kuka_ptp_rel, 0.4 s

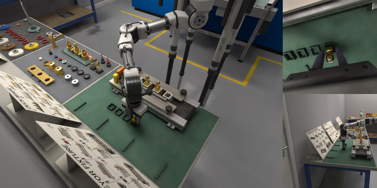R joints 46 80 -94 94 80 -87 -131, 775 14 48, 0 0 -100, 1 100 0, 36. Torso joints 685. Base. Camera 1120 324 715, -54 -42 -73, -61 79 0

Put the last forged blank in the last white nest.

PTP_REL {A1 -0.05, A2 -0.01, A3 -0.01, A4 -0.05, A5 0.00, A6 0.01, A7 0.01}
GRIP(0.5)
